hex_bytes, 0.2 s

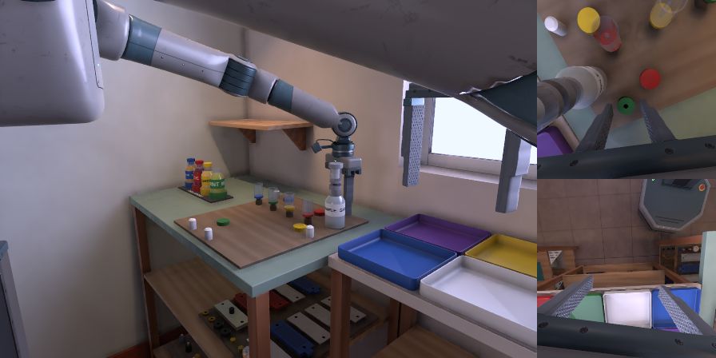R 243 122 440, 0 100 0, -43 0 90, 128. L 217 336 1005, 0 100 0, -35 0 94, 54. Base. Camera 374, -1 23 97, 100 3 0

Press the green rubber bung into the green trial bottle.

8008008008008008000007FB8087FF800800800C8F800800800
